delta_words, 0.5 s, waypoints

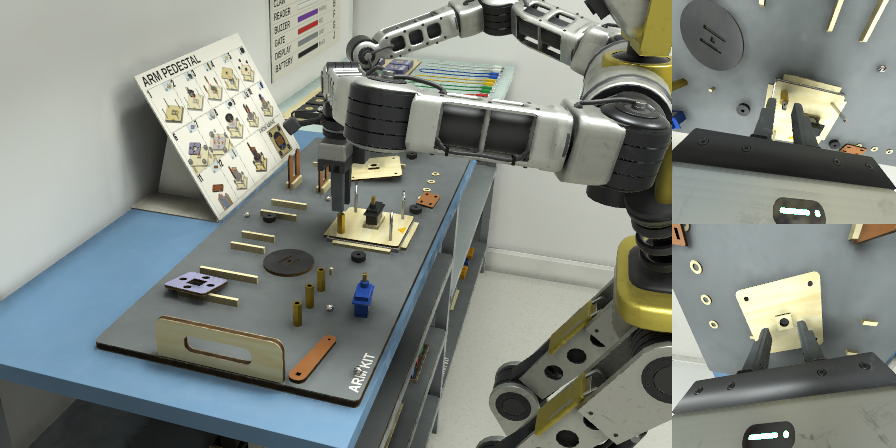R 83 525 1429, 12 99 -1, -99 12 2, 37. L 14 502 1112, 0 100 0, 32 0 95, 23. Base. Camera 588, 0 44 90, 100 -1 0

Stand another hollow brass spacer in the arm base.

L left 15 up 18 near 81 tipaway 0 open 4 B500500500
